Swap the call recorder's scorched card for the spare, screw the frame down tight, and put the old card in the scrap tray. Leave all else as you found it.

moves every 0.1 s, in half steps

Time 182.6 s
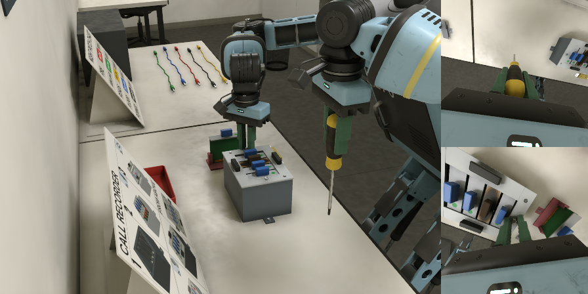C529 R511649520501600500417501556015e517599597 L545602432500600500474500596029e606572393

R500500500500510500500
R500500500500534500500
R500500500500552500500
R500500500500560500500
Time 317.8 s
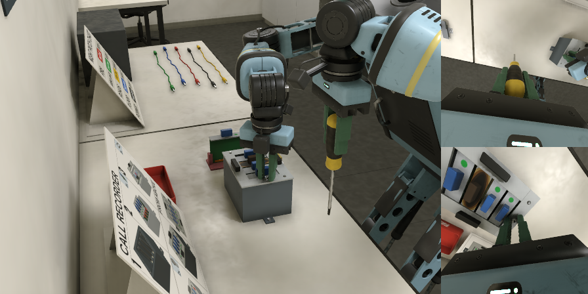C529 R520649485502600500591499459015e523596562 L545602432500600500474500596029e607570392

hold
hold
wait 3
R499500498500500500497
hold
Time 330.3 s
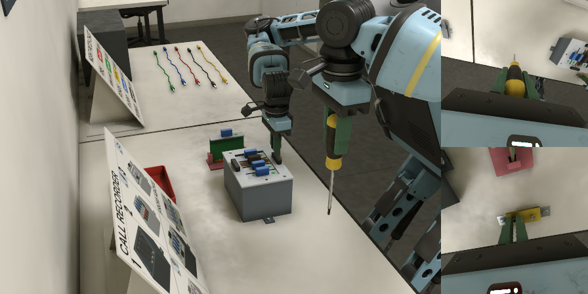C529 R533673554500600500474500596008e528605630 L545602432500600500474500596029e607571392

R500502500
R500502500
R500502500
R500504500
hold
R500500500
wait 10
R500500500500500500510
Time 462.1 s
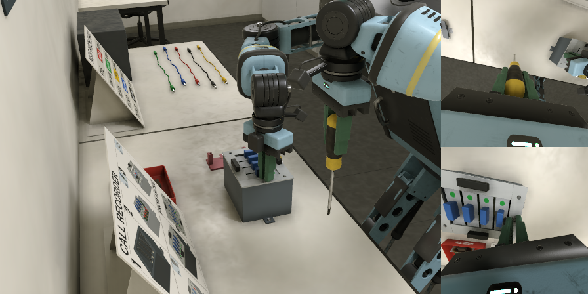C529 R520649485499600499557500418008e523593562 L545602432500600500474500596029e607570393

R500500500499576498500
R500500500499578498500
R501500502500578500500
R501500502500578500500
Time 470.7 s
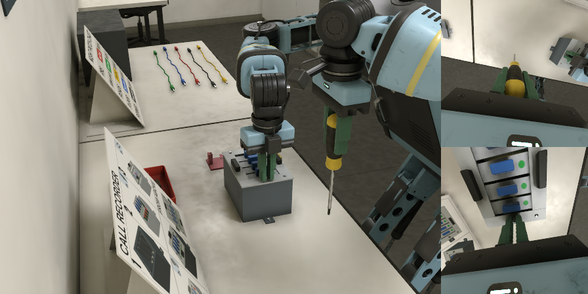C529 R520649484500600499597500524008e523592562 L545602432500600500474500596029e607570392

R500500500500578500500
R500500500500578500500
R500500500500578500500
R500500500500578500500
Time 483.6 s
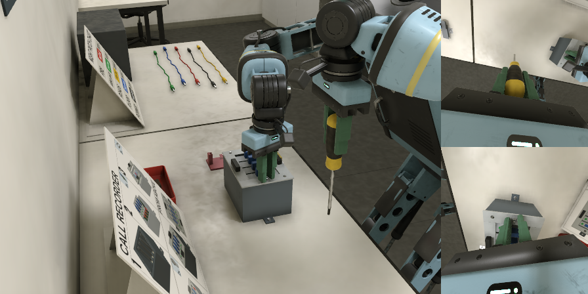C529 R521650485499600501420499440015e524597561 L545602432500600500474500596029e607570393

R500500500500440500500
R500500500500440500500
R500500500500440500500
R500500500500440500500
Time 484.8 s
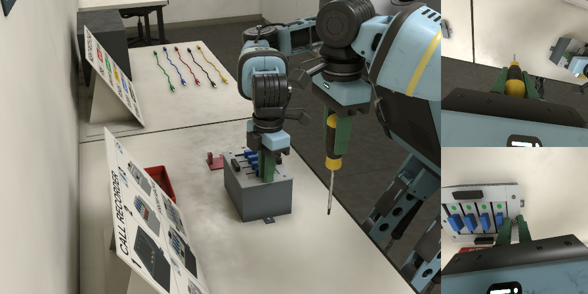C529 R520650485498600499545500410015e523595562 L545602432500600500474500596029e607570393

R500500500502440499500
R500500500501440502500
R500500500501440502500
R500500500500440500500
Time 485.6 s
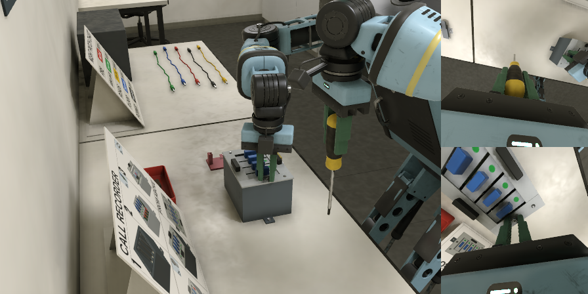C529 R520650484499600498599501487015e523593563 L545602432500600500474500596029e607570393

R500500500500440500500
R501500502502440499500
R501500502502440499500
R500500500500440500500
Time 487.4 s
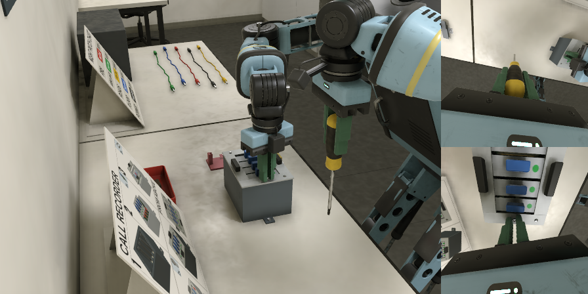C529 R520649484500600498585501552008e523593563 L545602432500600500474500596029e607570392

R500500500500500500497
hold
hold
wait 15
R500500500500518500500
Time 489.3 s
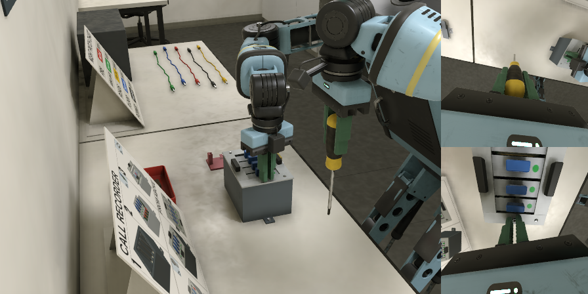C529 R520649484500600498585501552008e523593563 L545602432500600500474500596029e607570393

R500500500500548500500
R500500500500570500500
R500500500500578500500
R500500500500578500500
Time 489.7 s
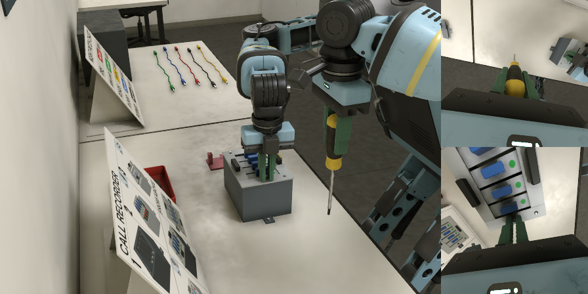C529 R520650484500600498600501508008e523593563 L545602432500600500474500596029e607570392

R500500500500578500500
R500500500498578501500
R500500500498578501500
R500500500500578500500
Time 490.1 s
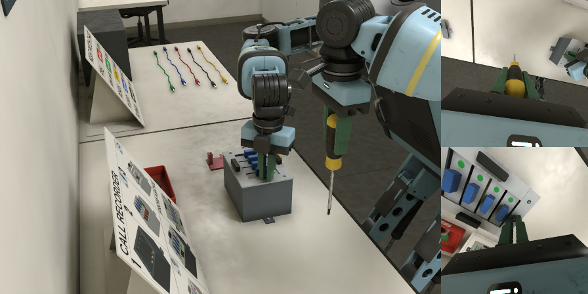C529 R520650485498600498587500450008e523594563 L545602432500600500474500596029e607570393

R501500502500578500500
R501500502500578500500
R501500502499578498500
R500500500499578498500
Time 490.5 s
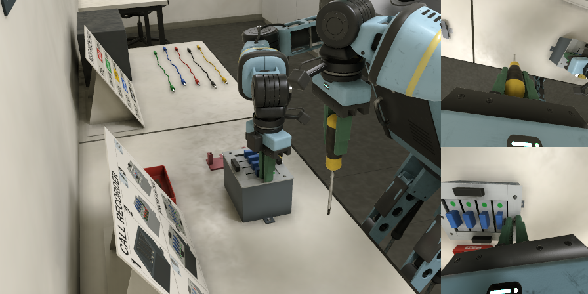C529 R520650485498600499544500410008e523595562 L545602432500600500474500596029e607570392

R500500500500578500500
R500500500500578500500
R500500500500578500500
R501500502500578500500
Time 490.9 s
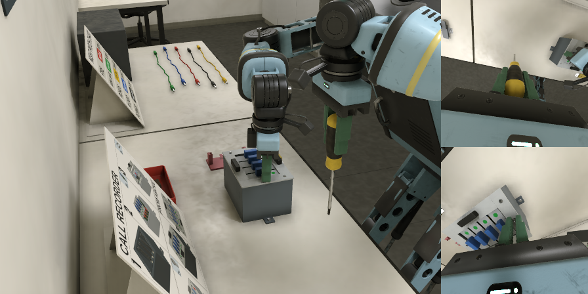C529 R520650485498600500486500401008e523596561 L545602432500600500474500596029e607570393

R500500500500578500500
R500500500500576500500
R500500500498576501500
R500500500500578500500
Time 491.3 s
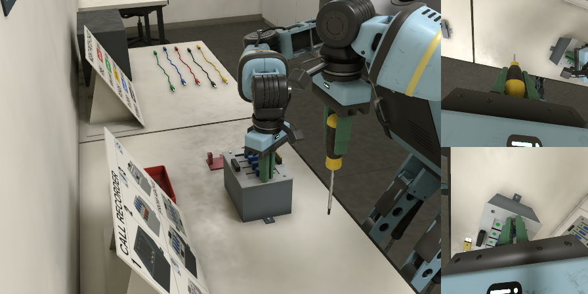C529 R521650485498600501433499426008e524598561 L545602432500600500474500596029e607570393

R500500500500562500500
R500500500500530500500
hold
hold
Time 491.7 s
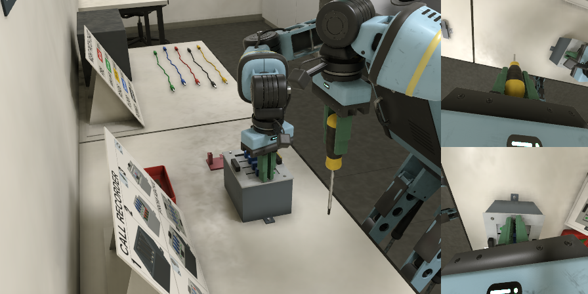C529 R521650485498600501415499448008e524598561 L545602432500600500474500596029e607570393

R500500500500498500507
hold
hold
hold
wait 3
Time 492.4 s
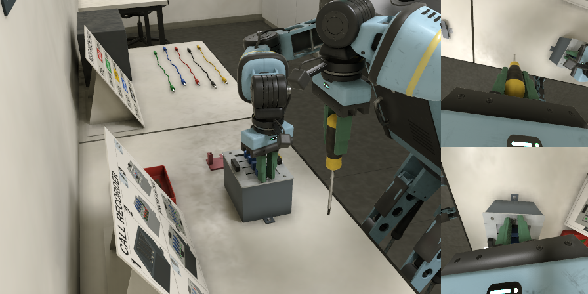C529 R521650485498600501415499447015e524598561 L545602432500600500474500596029e607570393

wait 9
R500500500500500500497
hold
R500500500500500500497
hold
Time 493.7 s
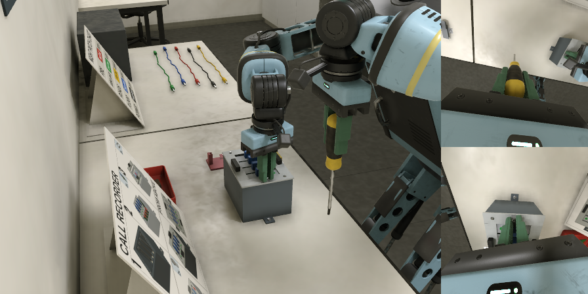C529 R521650485498600501415499447009e524598561 L545602432500600500474500596029e607570393

R500500500500500500497
hold
hold
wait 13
R500500500500500500507
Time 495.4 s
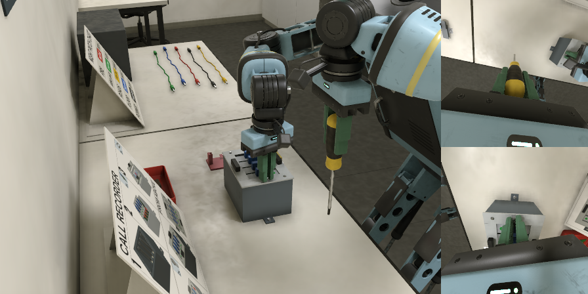C529 R521650485498600501415499447008e524598561 L545602432500600500474500596029e607570393

hold
hold
hold
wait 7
R500500500500488500500
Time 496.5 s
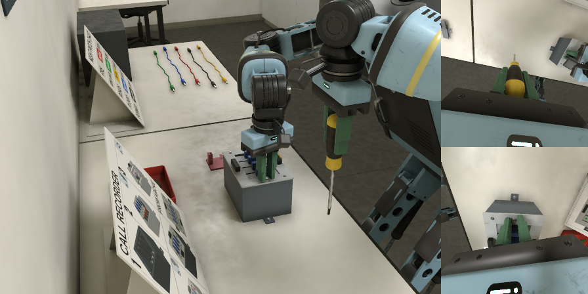C529 R521650485498600501415499447015e524598561 L545602432500600500474500596029e607570393

R500500500500464500500
R500500500500446500500
R500500500502440499500
R500500500502440499500
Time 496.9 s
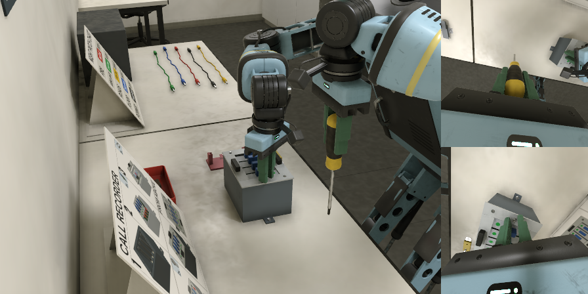C529 R520650485498600501439500421015e524597561 L545602432500600500474500596029e607570393

R500500500499440498500
R500500500499438498500
R500500500502438499500
R500500500502440499500
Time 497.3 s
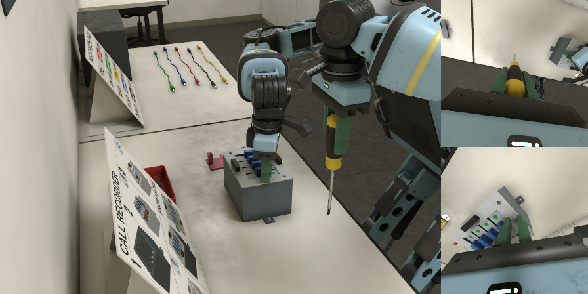C529 R520650485499600501481501402015e524596561 L545602432500600500474500596029e607570393

R500500500500440500500
R500500500500440500500
R500500500500440500500
R502500499500440500500
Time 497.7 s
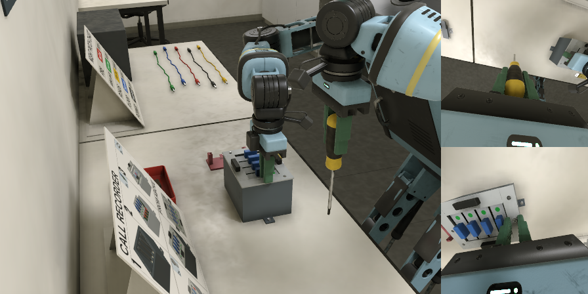C529 R520650485498600501533501405015e523596561 L545602432500600500474500596029e607570393

R502500499501440497500
R500500500501440497500
R500500500500440500500
R500500500500438500500
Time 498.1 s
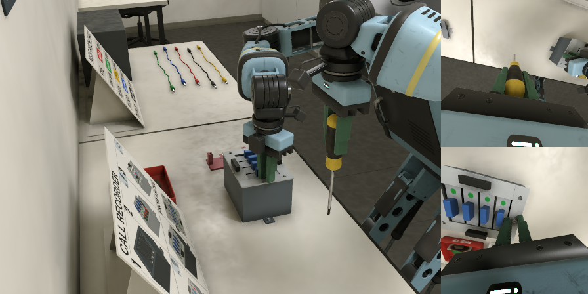C529 R520650485499600501571501430015e523595561 L545602432500600500474500596029e607570392

R500500500502438499500
R500500500502440499500
R500498500500440500500
R498498501499440498500
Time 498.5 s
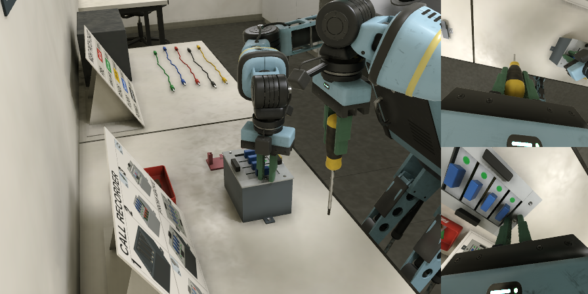C529 R520650485499600501595501470015e523594561 L545602432500600500474500596029e607570392

R498500501499440498500
R500500500500440500500
R502500499502440499500
R502500499502440499500
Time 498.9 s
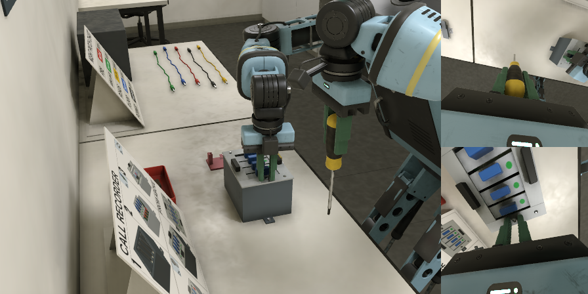C529 R520650485499600501599500515015e523593561 L545602432500600500474500596029e607570393

R500500500500440500500
R498500501499440498500
R500500500501452497500
R500500500500476500500
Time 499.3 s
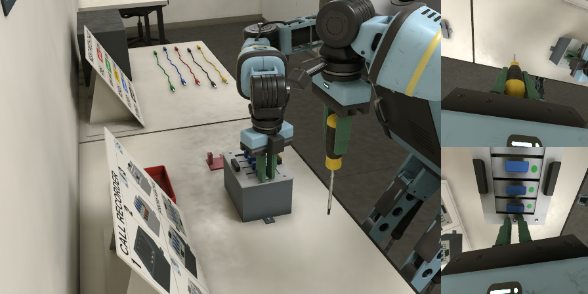C529 R520650484500600501585499552015e523593561 L545602432500600500474500596029e607570393

hold
hold
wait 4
R501500502500500500497
hold
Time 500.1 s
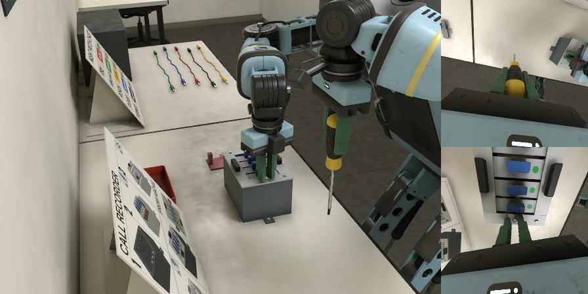C529 R520650485500600501585500553015e523593562 L545602432500600500474500596029e607570392

R500500500500500500497
hold
R502500499500500500497
hold
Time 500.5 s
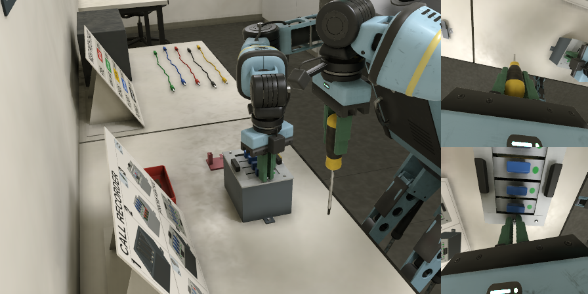C529 R520650485500600501585500553008e523593562 L545602432500600500474500596029e607570393

hold
hold
hold
hold
R500500500
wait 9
R500500500500506500500
R500500500500518500500
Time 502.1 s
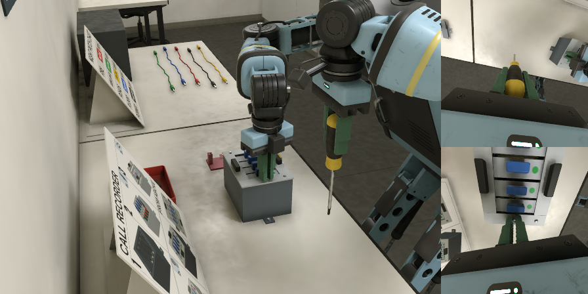C529 R520649485500600501585500552007e523593562 L545602432500600500474500596029e607570392

R500500500500526500500
R500500500500530500500
R500500500500530500500
R500500500501530502500
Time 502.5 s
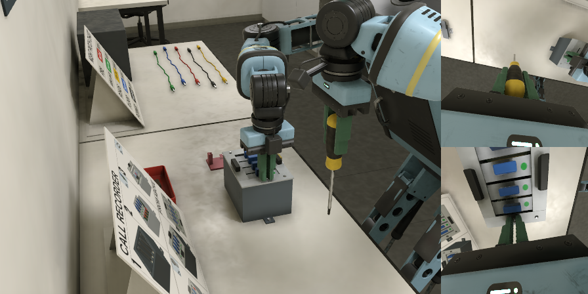C529 R520649485500600501595500531007e523593562 L545602432500600500474500596029e607570392

R500500500501530502500
R500500500498530501500
R500500500498530501500
R500500500500530500500
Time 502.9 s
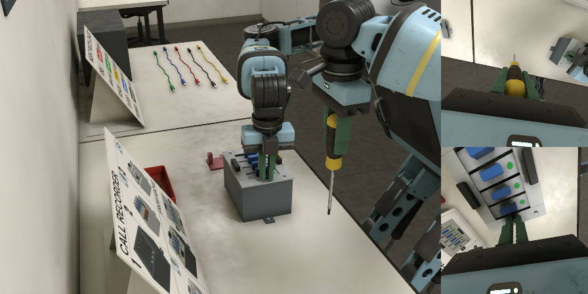C529 R520649485499600501600501509007e523593562 L545602432500600500474500596029e607570392

R500500500500530500500
R500500500500530500500
R500500500500530500500
R499500498501530502500
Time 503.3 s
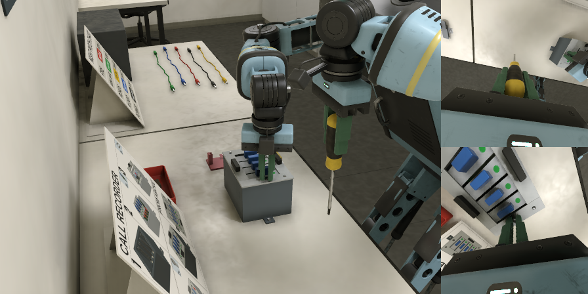C529 R520649485500600501599500488007e523594561 L545602432500600500474500596029e607570392

R499500498501530502500
R500500500498530501500
R500500500498530501500
R500500500500530500500
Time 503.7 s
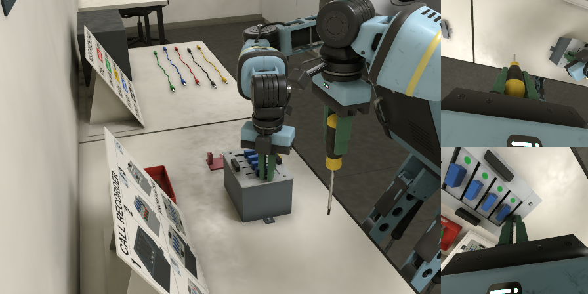C529 R520649485500600501594501465007e523594562 L545602432500600500474500596029e607570392

R500500500500524500500
hold
hold
R500500500501504502500
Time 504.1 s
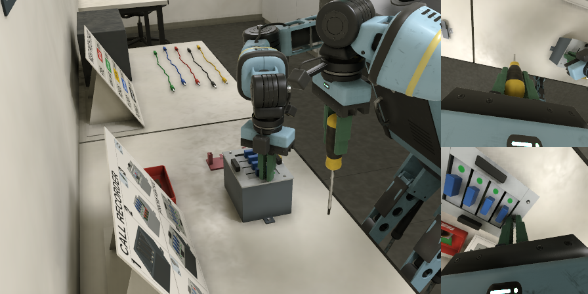C529 R520649485500600501588501453007e523594561 L545602432500600500474500596029e607570392

R500500500501528502500
R500500500498556501500
R500500500498570501500
R499500498500572500500
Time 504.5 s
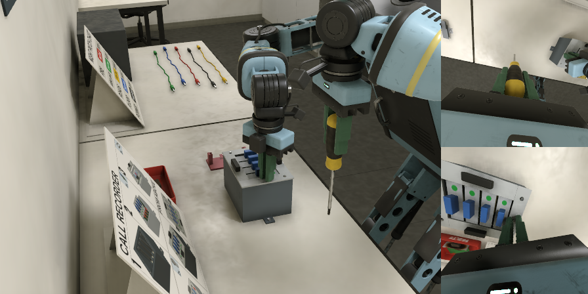C529 R520649485499600500566501425007e523595562 L545602432500600500474500596029e607570392

R499500498501572502500
R500500500499572503500
R500500500498574501500
R500500500500574500500
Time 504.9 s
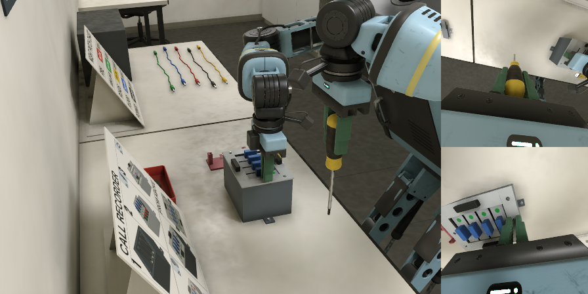C529 R521649485499600500516501401007e523596561 L545602432500600500474500596029e607570392

R500500500501572502500
R500500500499572503500
R500500500498572501500
R500500500500574500500
